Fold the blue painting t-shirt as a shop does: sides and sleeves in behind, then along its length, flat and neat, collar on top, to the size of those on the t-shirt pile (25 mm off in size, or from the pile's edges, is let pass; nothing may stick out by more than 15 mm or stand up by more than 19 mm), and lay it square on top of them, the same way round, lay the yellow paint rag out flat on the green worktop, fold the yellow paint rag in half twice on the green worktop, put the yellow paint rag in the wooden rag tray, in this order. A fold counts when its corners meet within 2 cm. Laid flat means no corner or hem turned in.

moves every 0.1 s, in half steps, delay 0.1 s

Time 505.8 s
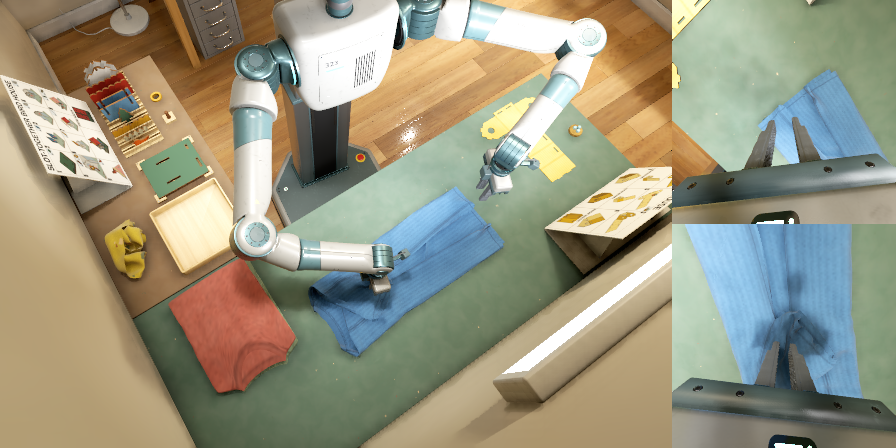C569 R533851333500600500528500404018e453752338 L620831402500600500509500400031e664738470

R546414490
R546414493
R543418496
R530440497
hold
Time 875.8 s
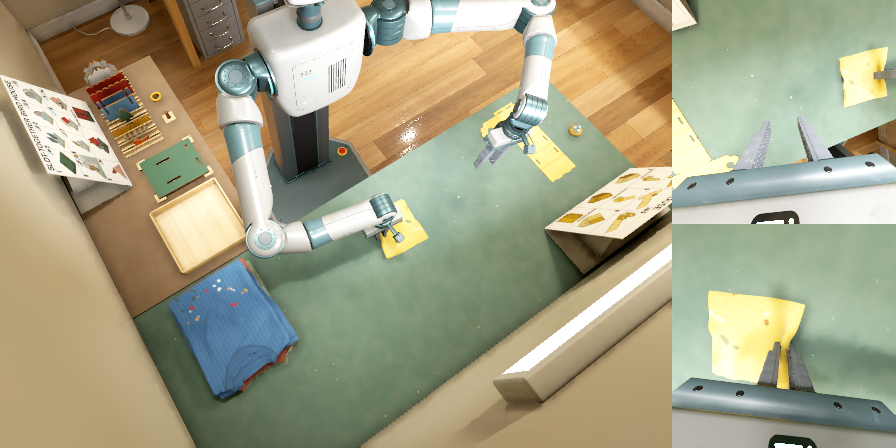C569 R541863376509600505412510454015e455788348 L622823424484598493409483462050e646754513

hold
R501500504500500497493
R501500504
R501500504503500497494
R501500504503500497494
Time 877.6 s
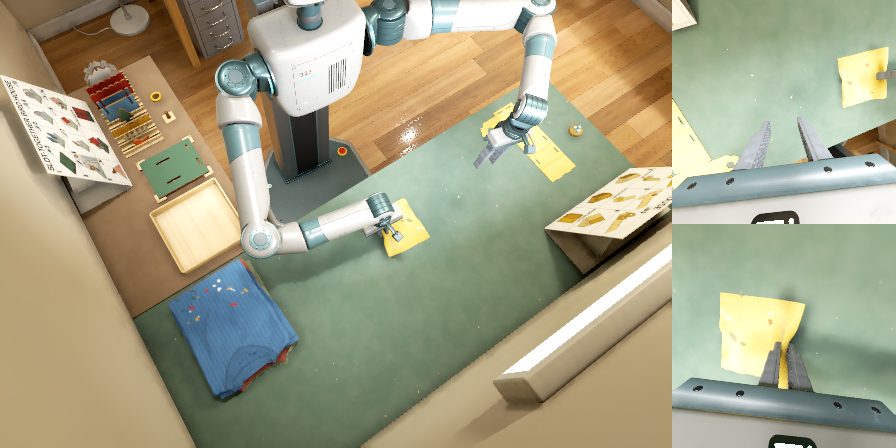C569 R543857378516598508413518455013e452787347 L622823424484598493409483462050e646754513

R514458509506500489500
R514456509506500489500
R515454510506500489500
R517454512505500490500
R518452513505500490500
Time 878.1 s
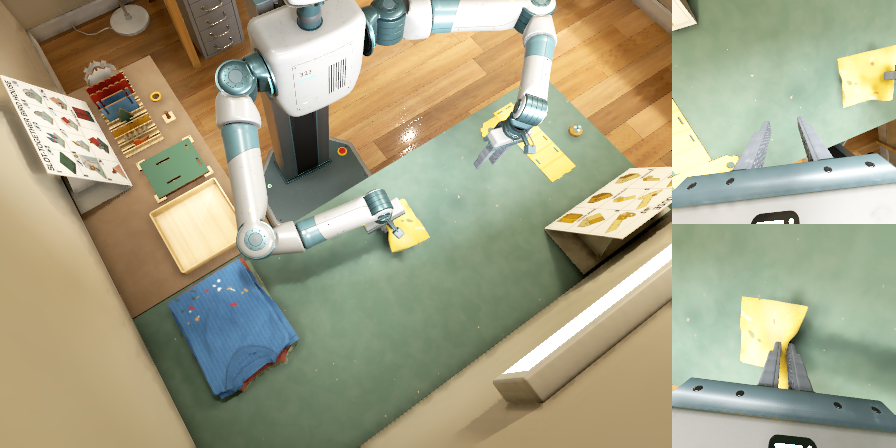C569 R547848380523597512414526456013e450785347 L622823424484598493409483462050e646754513

R519454512506500492500
R518454511506500492500e507480496
R521454511506500492500
R518456511503500492500
R512468508502500493500
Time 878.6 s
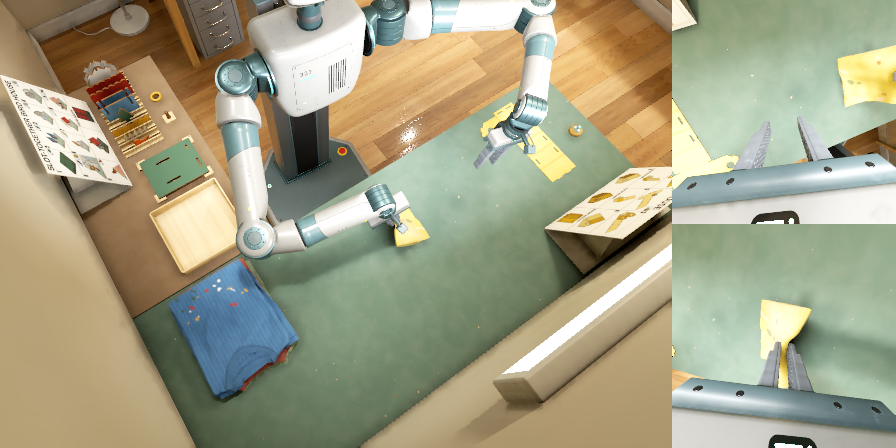C569 R552838382529594515416533457013e451781346 L622823424484598493409483462050e646754513

hold
R500494503
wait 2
L499496501
R497488503e503492500 L499488501e500496494
R496474501e503476500 L497472500e500480494
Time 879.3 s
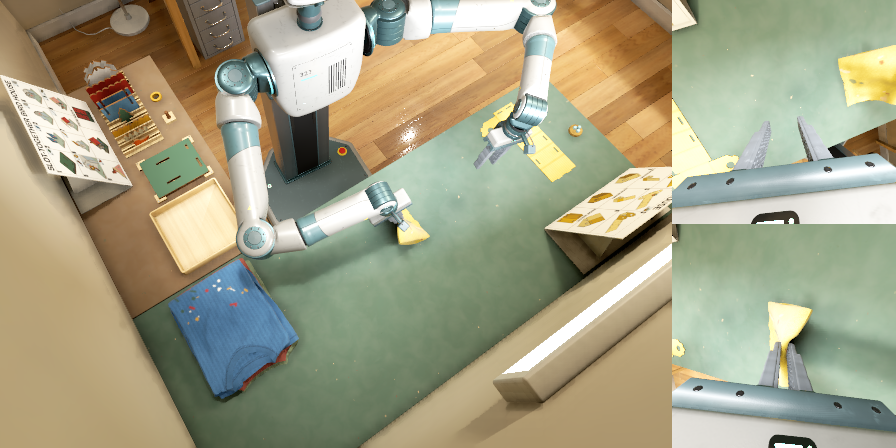C569 R553836382531594516417534457013e451780346 L622822424484598493409483462050e646753513

R497454500e503460500 L496454501e500464494
R497440500e503448500 L496438501e500450494
R497436500e503444500 L496436501e500446494
R497440503e503444500 L497440503e500446494
R499444501e503446500 L499444501e500448494
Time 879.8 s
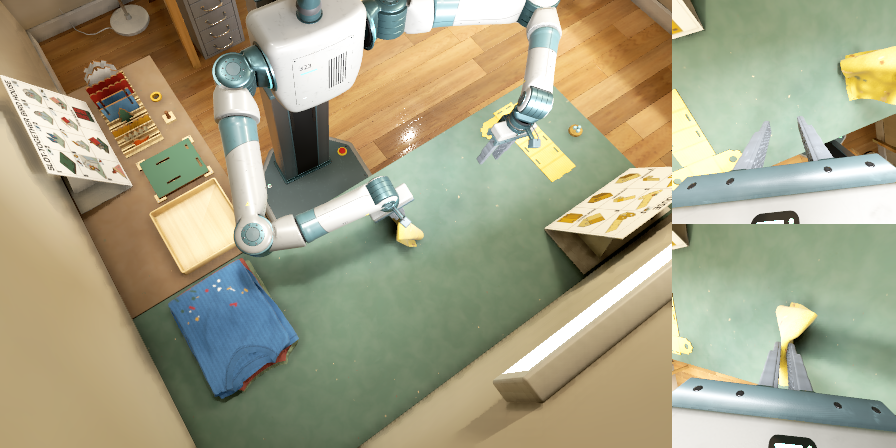C569 R553826382531594516417534457013e452770345 L622812424484598493409483462050e646744513

R499446501e503448500 L497444500e500448494
R497448500e503450500 L497446500e500450494
R496452501e501456501 L496452501e500454494
R496454501e501456501 L496456501e500454494
R497462500e500460503 L497464500e500456494
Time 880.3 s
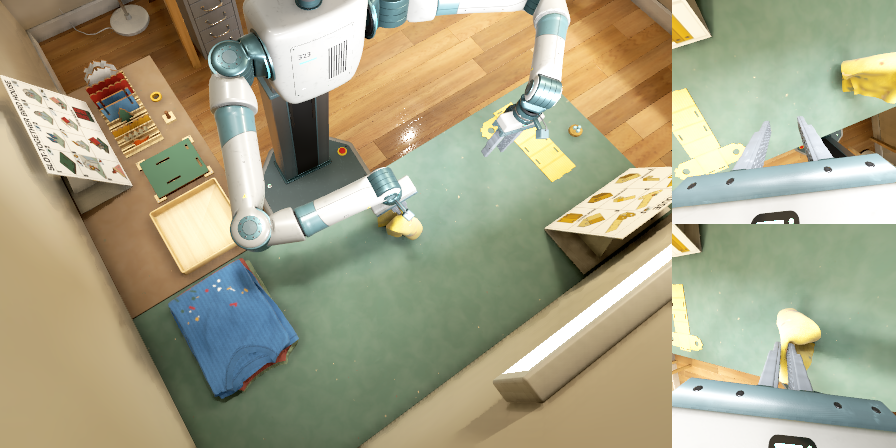C569 R553815382531594516417534457013e452759345 L622801424484598493409483462050e646733513

L499476501
hold
hold
hold
hold
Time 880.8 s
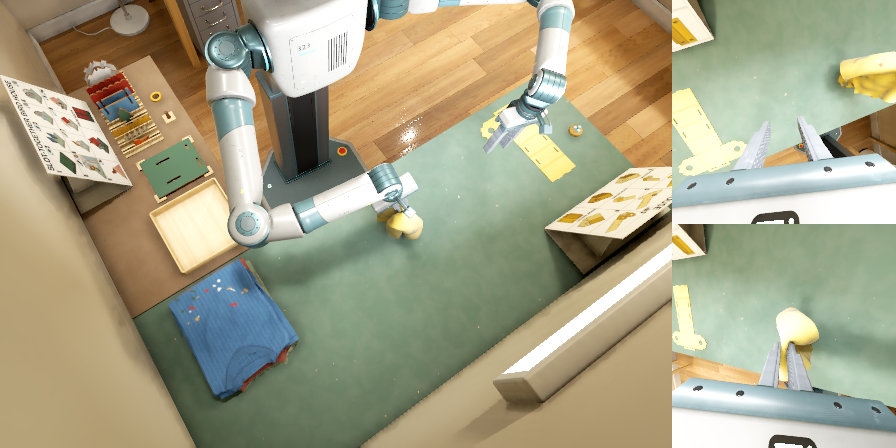C569 R553812382531594516417534457013e451756346 L622798424484598493409483462050e646729513

L496496501
hold
hold
hold
hold
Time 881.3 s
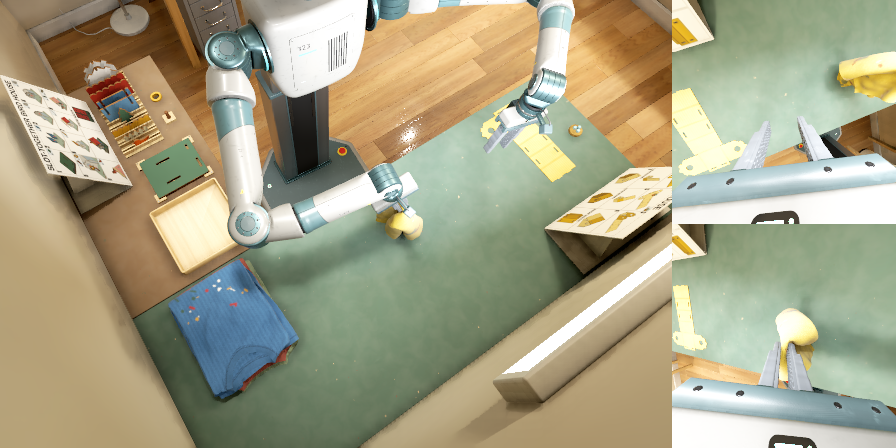C569 R553812382531594516417534457013e451756346 L622797424484598493409483462050e646729513

hold
hold
hold
hold
hold
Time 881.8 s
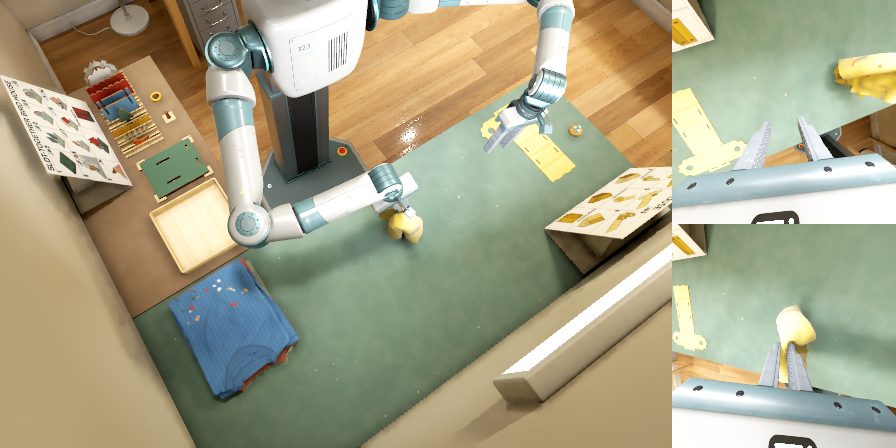C569 R553812382531594516417534457013e451756346 L622797424484598493409483462050e646729513

hold
hold
hold
hold
hold
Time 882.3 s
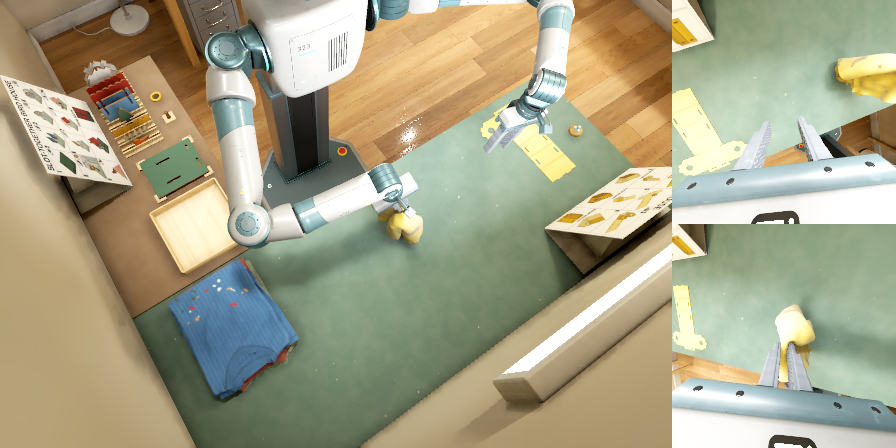C569 R553812382531594516417534457013e451756346 L622797424484598493409483462050e646729513

hold
hold
hold
hold
hold
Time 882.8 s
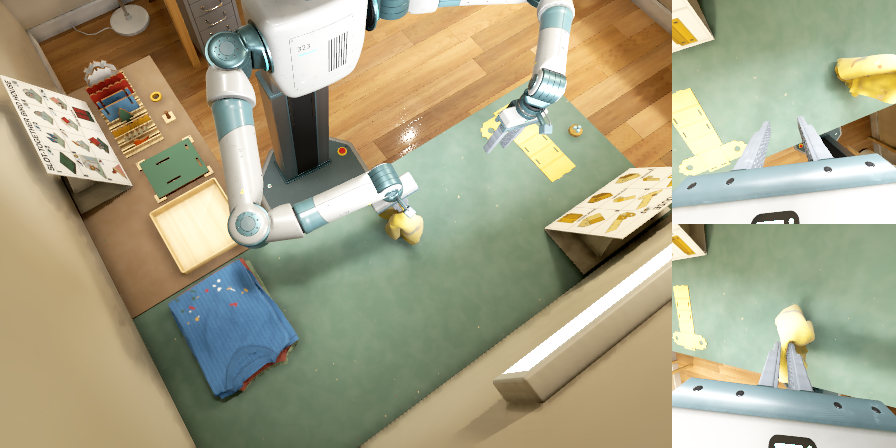C569 R553812382531594516417534457013e451756346 L622797424484598493409483462050e646729513

hold
hold
hold
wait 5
R486512497 L486502494
R476526492501500499500 L475506488
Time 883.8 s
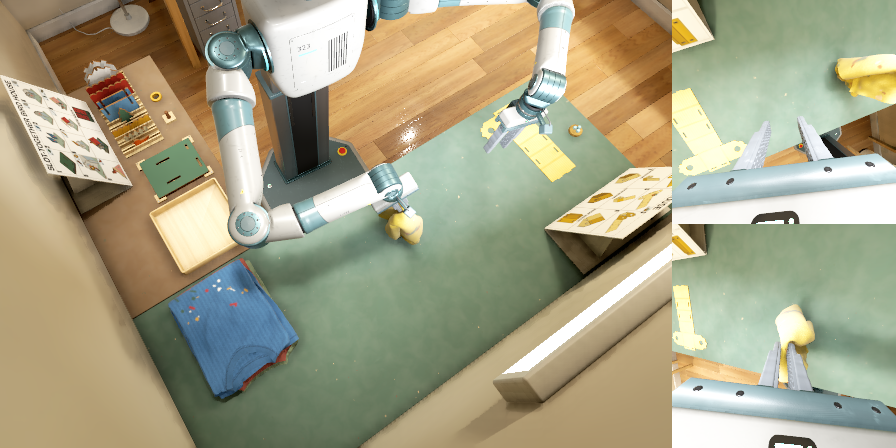C569 R552812382531594516417534457013e451756346 L622798424484598493409483462050e646729513

R468538489503500497500 L465510480501498499500
R467540485502500496500 L464510479
R465540483502500496500 L464510479
R465540486502500496500 L468510480500498500503
R465540486 L467510482499498499500
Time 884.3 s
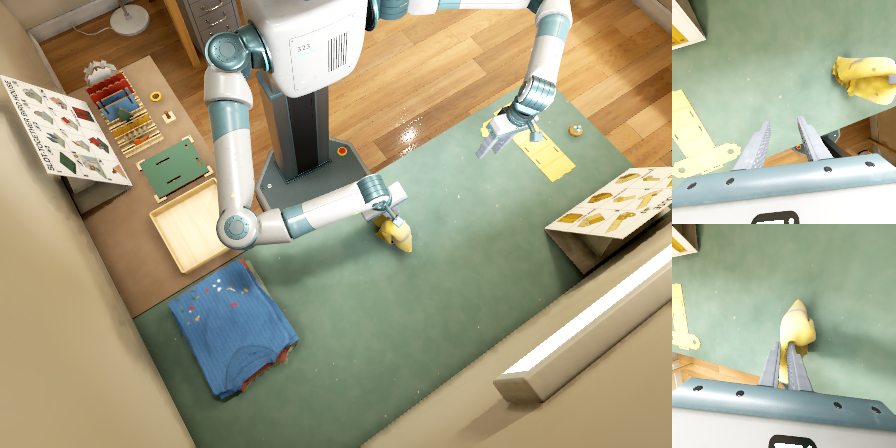C569 R546821379533593517417537458013e442762346 L615800420485599494410483460053e646730507

R464542485 L467510482499498499496
R461542482 L464510482499498499500
R458542482 L465510480500498500500
R460542480 L467510479
R460542480 L467510479501498499500
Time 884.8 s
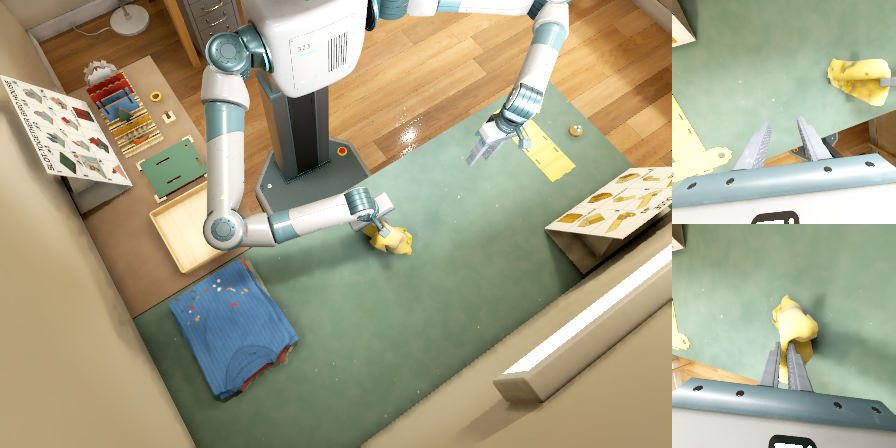C569 R537831375533593518418538458013e432767347 L608803415485599493410484459049e646731500

R461542479 L467510479e497500459
R460542480 L467510479500498500503
R461542482 L465510480500498500500
R458540482 L465512480500496500495
R458538482499500501500 L465512480
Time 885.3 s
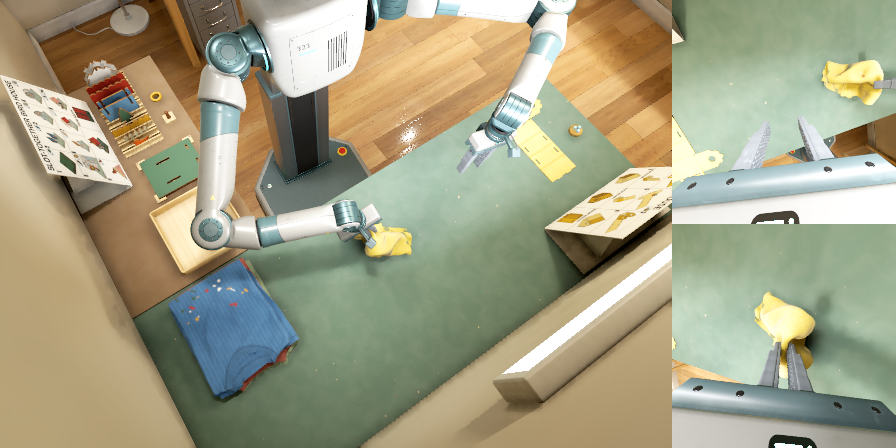C569 R530839371533593518418538458013e423770349 L602806411486599494411485457047e646732493

R460536480498500504500 L468512480499498499500
R460534483497500506500e480500502 L467510482499498499500
R461532484496500507500 L467510482
R461530482496500507500 L467510482
R461530482497500506500 L467512482501498499503
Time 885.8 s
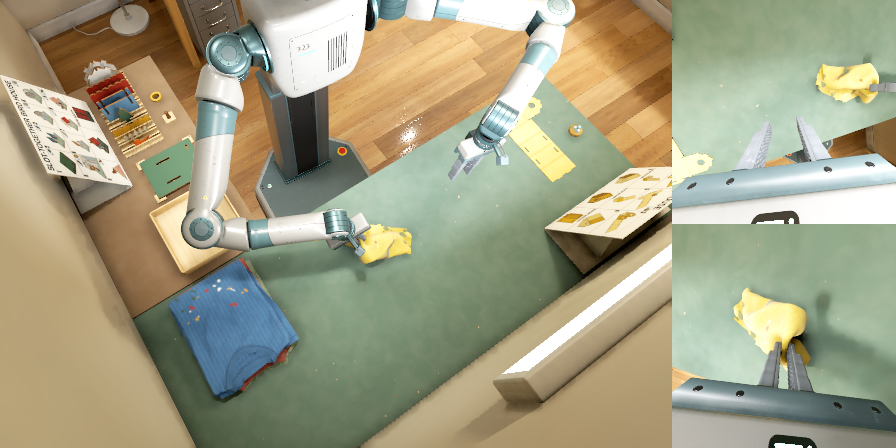C569 R521848366529594515416533457013e418771350 L595809406487599493411485456048e644733485

R461532482497500506500 L467512482e492502459
R461534482497500506500 L467512482501498499496
R462530483496500507500 L468508480
R464526485496500507500 L468508480499498499495
R465522486496500507500 L468508480
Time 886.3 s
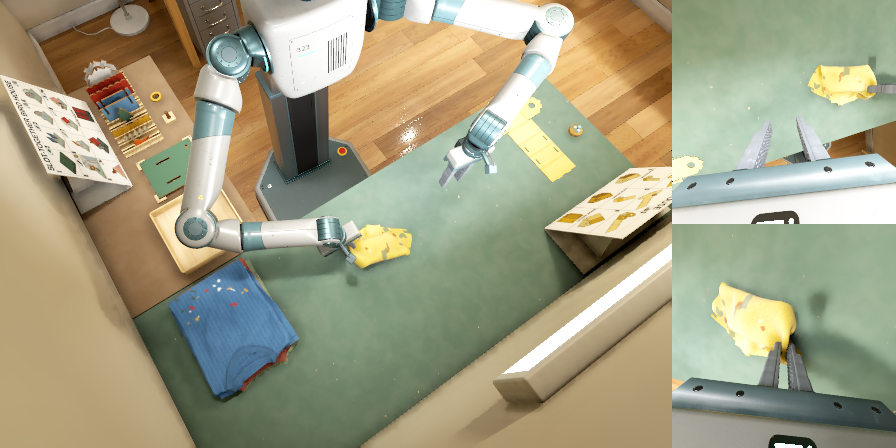C569 R514854363526596513415529456013e413772351 L588811402488599494412486455045e642734477

R467520485495500510500 L470508482500498500500
R467518485495500510500 L478506488500498500500
R468516483494500511500
R469514485494500511500
R472510488494500511500 L499498501
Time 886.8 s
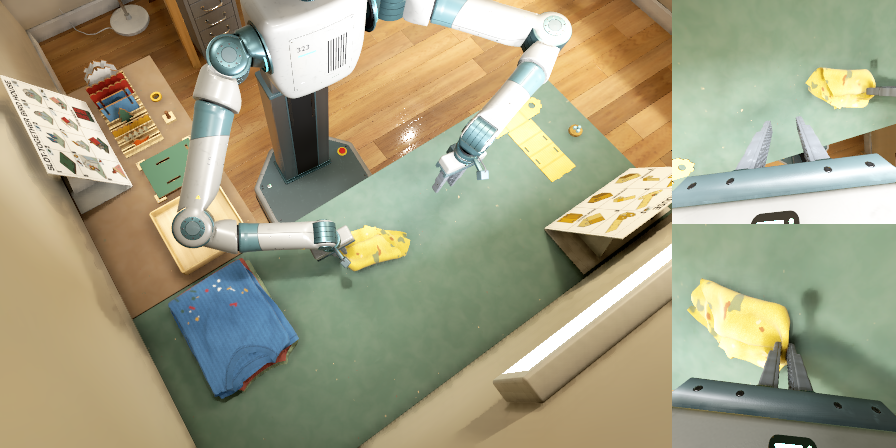C569 R507858359519598510413521455013e412772352 L584813399488599494412487454045e641735473

R479506492
hold
R496500498
hold
hold
hold
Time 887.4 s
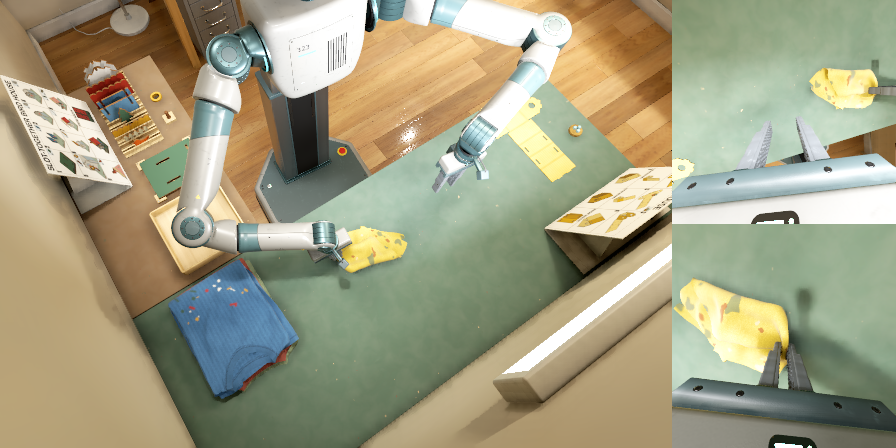C569 R505859358516598508413518455013e412772352 L585813399488599494412486454045e641735473

hold
hold
R500498503
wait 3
L493504498500496500500
L488510492501492499503
L477526484503484497500
L468538475504476496492
L456554464504466493500
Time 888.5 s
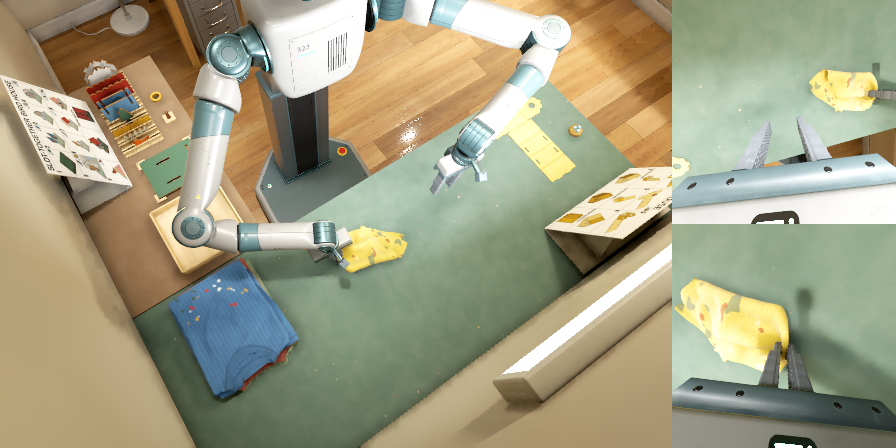C569 R505859358515598508413518455013e412772352 L582815397489599494415488448048e639737468

L446566457504458493494
L441574454504454493500
L439574453504454493500e445544409
Re506494497 L439576453506454492500
L442576456506456492500
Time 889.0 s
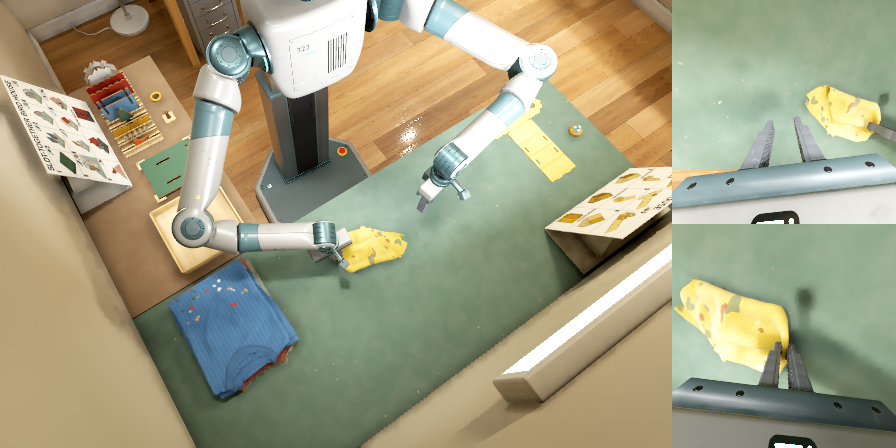C569 R505859358515598508413518455013e412772351 L571830388496600496435494424037e629746449

L450576461506462495500
L462576468503468497503
L473572476500476497500
L478566482499480499496
L483556488499486499500
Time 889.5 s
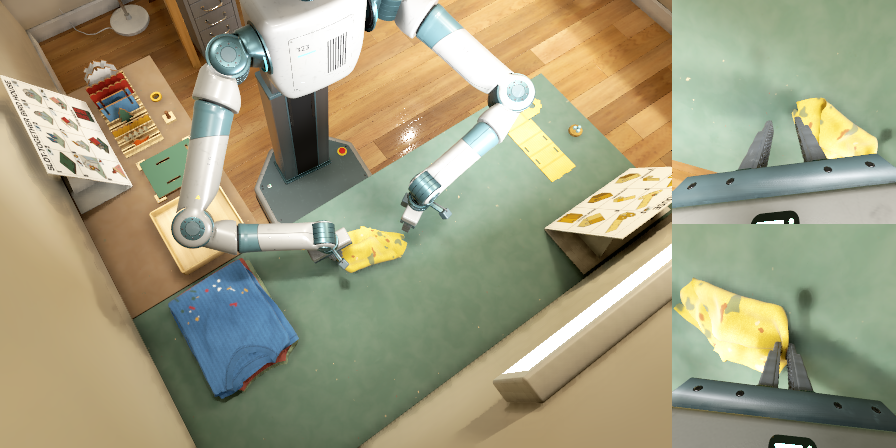C569 R504859358516598508413518455013e412771351 L562847380500600500456500410040e618757438

L486546491500488500500
L489534494500492500500
L494522497
L499510499
hold
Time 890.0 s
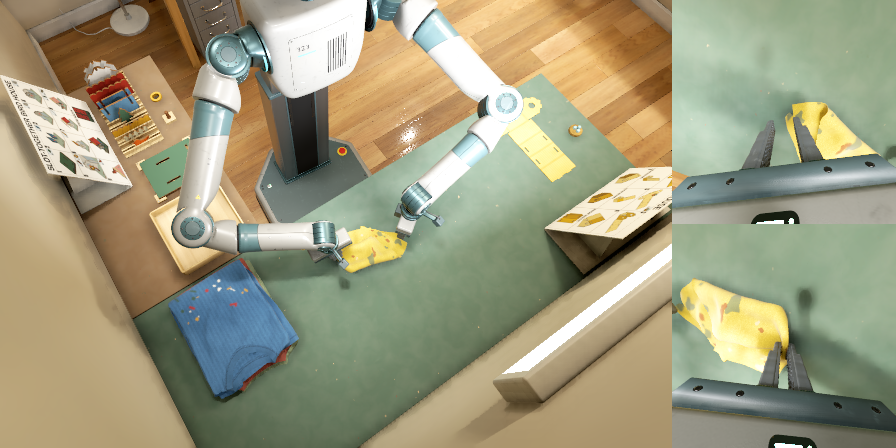C569 R504859358516598508413518455013e412771351 L559856378500600500463500407035e615762437

hold
hold
hold
L500498503
L501498504
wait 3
L499506501
L494514500
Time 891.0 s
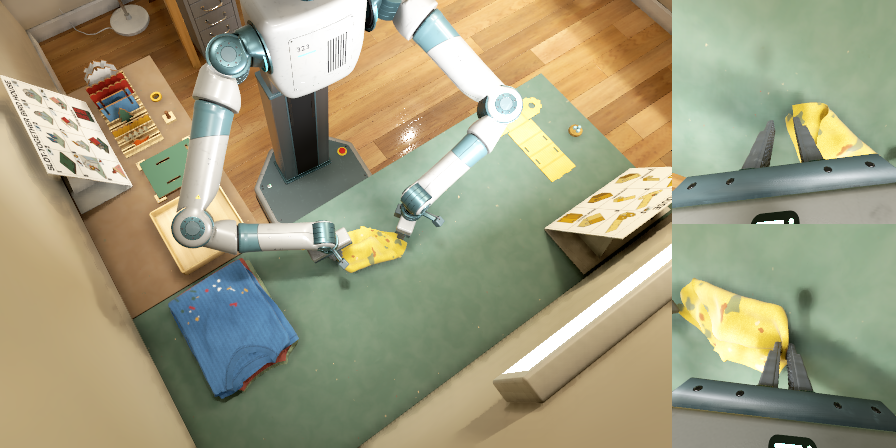C569 R504859358516598508413518455013e412771351 L559856378500600500463500407035e615762437

L492520500
L492520500
L494516503
L497514503
L500512503
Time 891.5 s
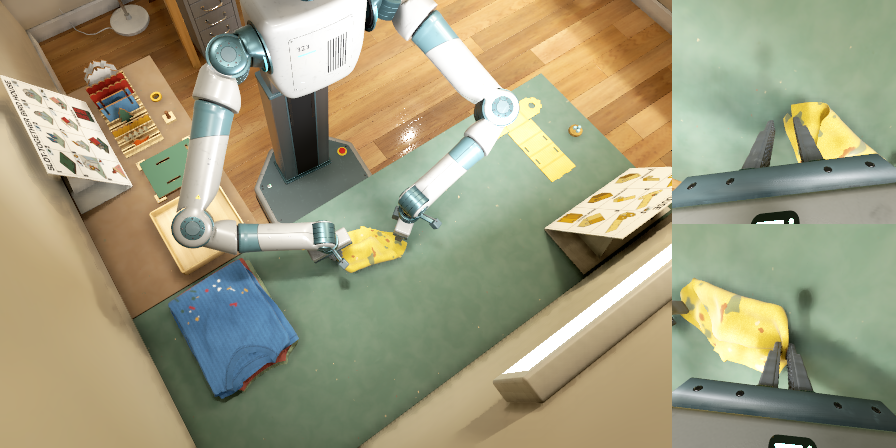C569 R504859358516598508413518455013e412771351 L558860378500600500463500407035e613765436

L501510501
L501506501
L501502501500500500495
L499498499
L497498497500500500495
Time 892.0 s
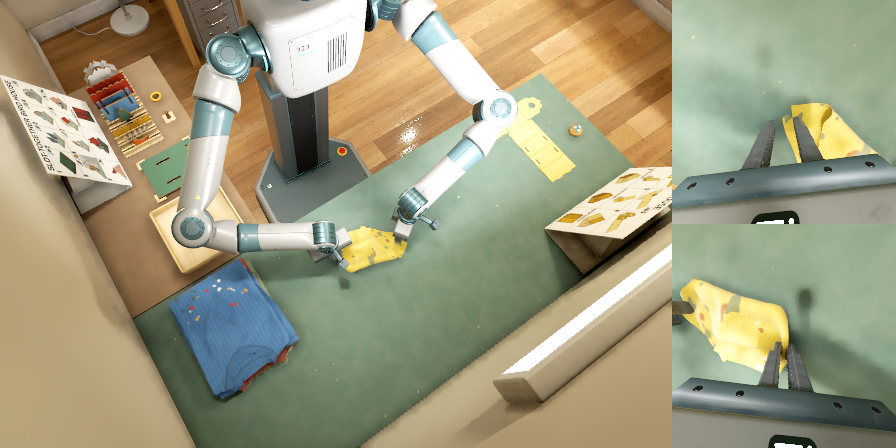C569 R504859358516598508413518455013e412771351 L558862377500600500463500407030e613766436

L497496494
L499498496500500500495
L499496496
L499496496500500500495
L497496494
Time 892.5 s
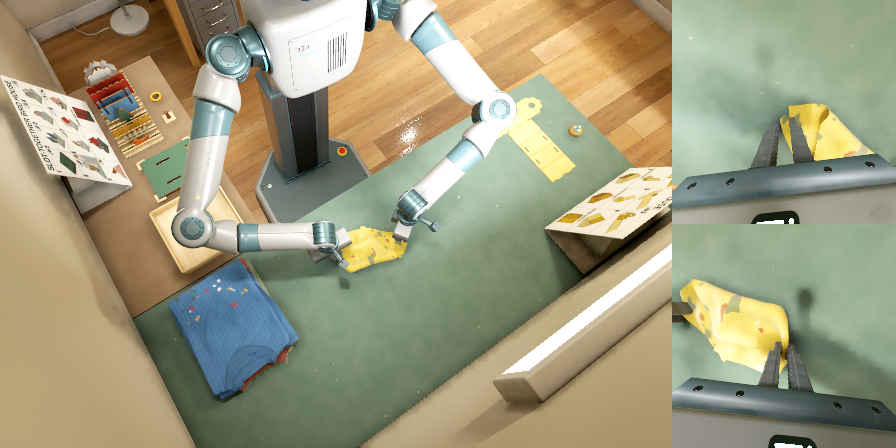C569 R504859358516598508413518455013e412771351 L558862376500600501463501407014e612766435

L497498494500500500496
L496498496
L496498496499500499497
L496498496
L499500496500498500495
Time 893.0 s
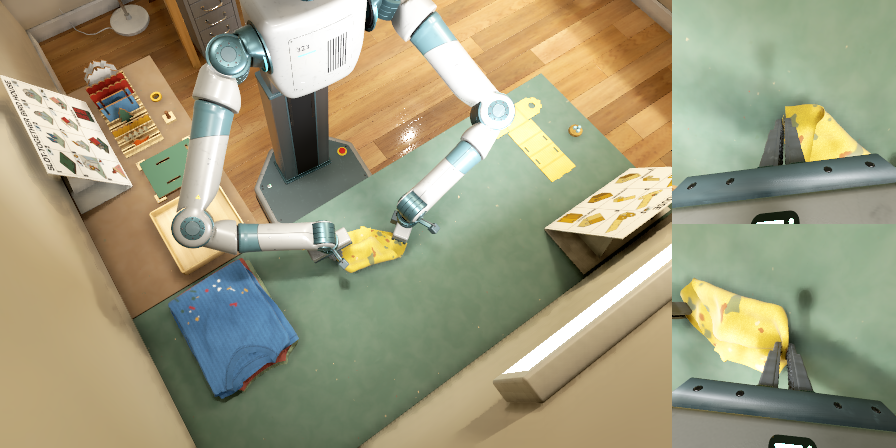C569 R504859358516598508413518455013e412771351 L557862375500600500463501407005e610766434

L499500496
L499498496
hold
hold
L499498501
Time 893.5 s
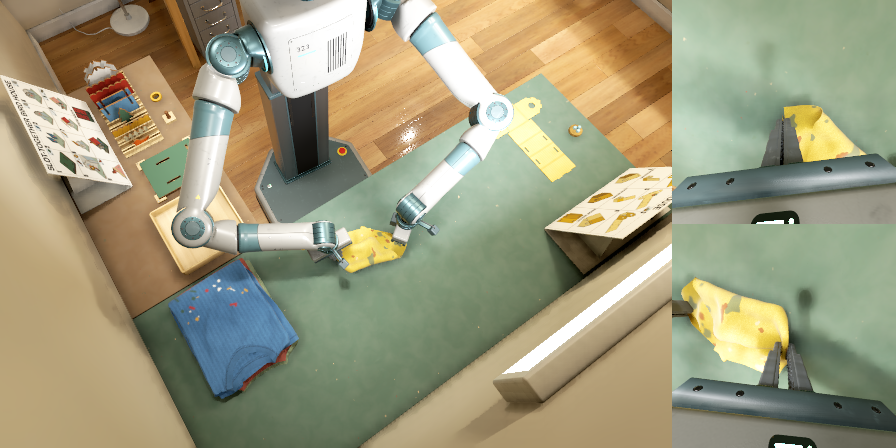C569 R504859358516598508413518455013e412771351 L557862373500600501464501407002e610766433

hold
hold
R500498503500500500514
R501496501
L501498504
R501494501500500500514 L500496506
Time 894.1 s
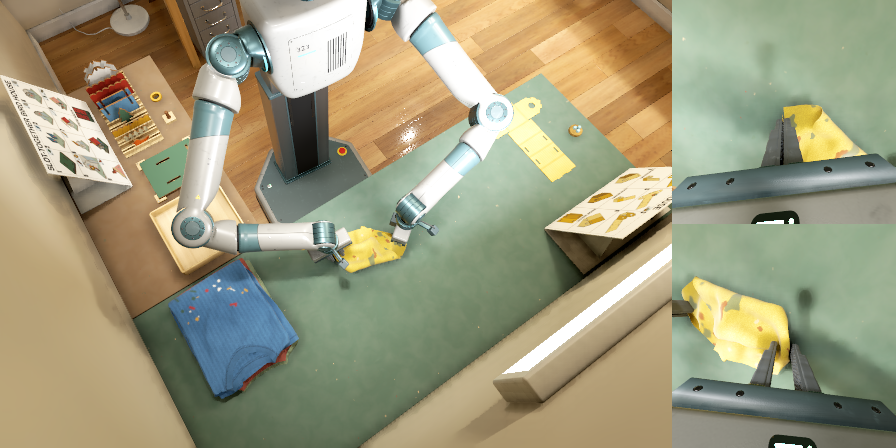C569 R505859358516598509413518455027e412771351 L556862373500600501464501407002e610766433

R497490503 L501492510
R494482503 L504488513
R487470501494500497500 L507480516
R483460499490500495500 L508474517
R477450496486500494500 L507460516
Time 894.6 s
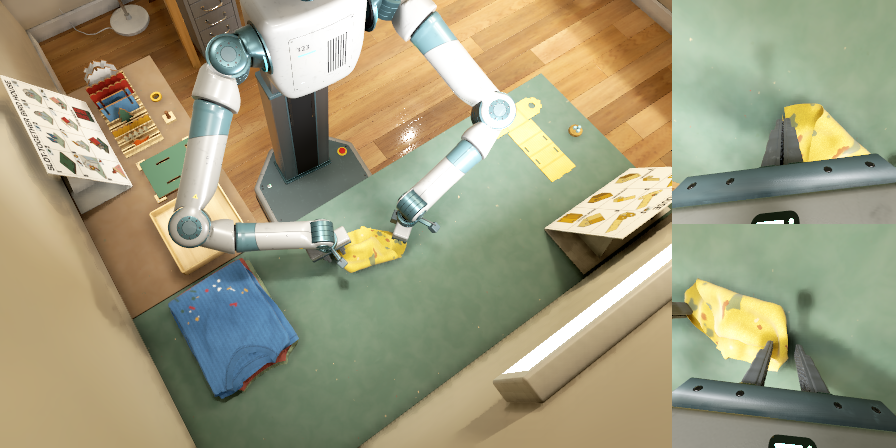C569 R503855357517598506413518454041e409769351 L557859375500600500464500407002e612764435

R473442495486500494500 L507450516
R472438496486500494500 L504438513
R470436498486500494503 L504430513500500500500
R470436503485498490500 L501426513500498500500
R469434507483494488494 L501424513500496500500
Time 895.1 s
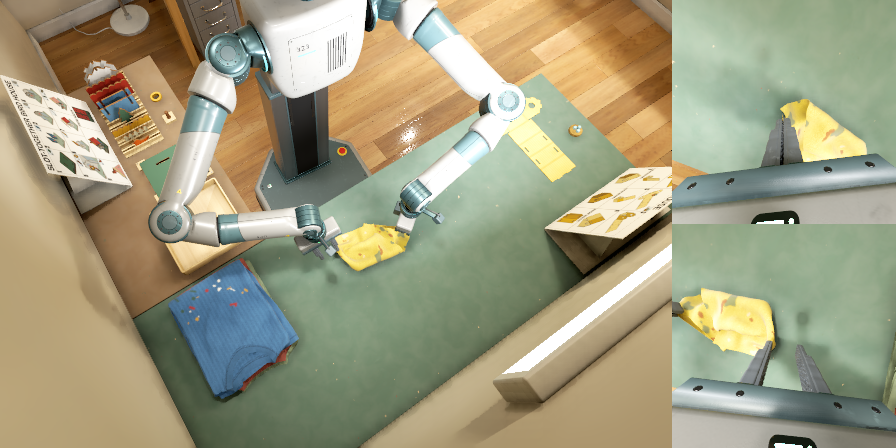C569 R497842356522597496414518452044e398763352 L558846378500600500464500407002e616757436

R467436512481492485500 L497426514500494500500
R469436510481490485500e437466518 L498424513500494500500
R468436513481490485500 L497424514500494500500
R468434513481492485497 L497422514500494500500
R470434515481492485500 L495422513501494501500
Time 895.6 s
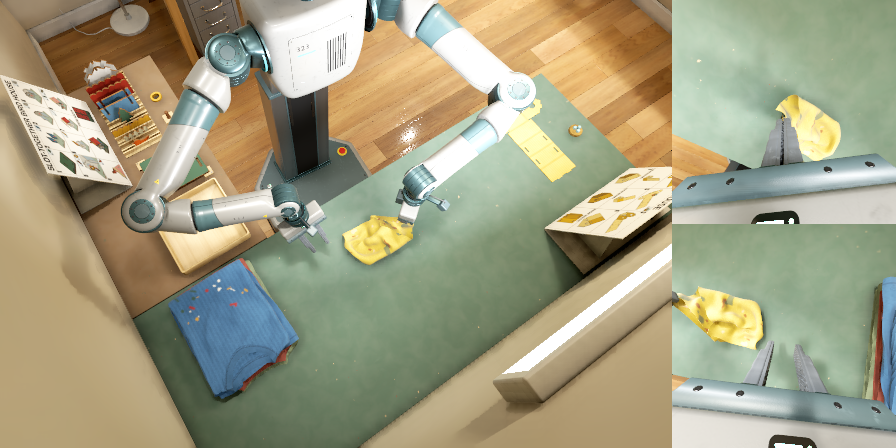C569 R490829358533593484419519444035e384756357 L557830380500600500468500405002e619748437

R470438515482492487500 L497428511503494500500e506454497
R480458511486494491500 L497450508
R490478507 L500474506
L500492503500498500500
hold
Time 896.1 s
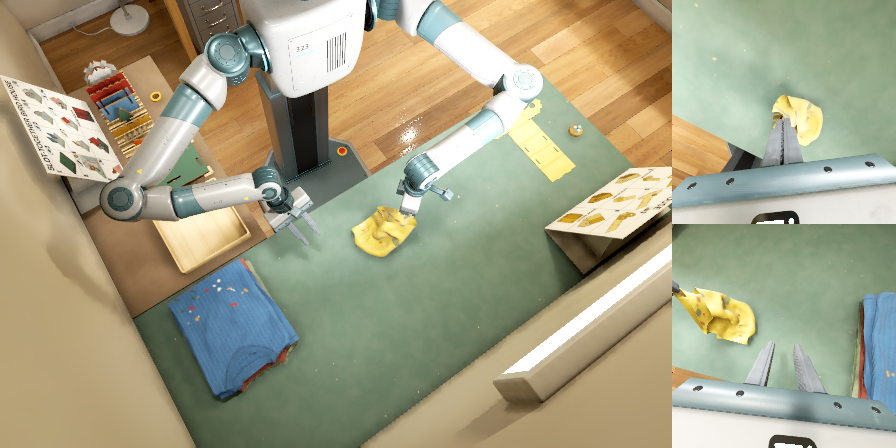C569 R486821360540589477423519440035e376753361 L557821381500600501471501404002e620742437

hold
hold
hold
hold
hold
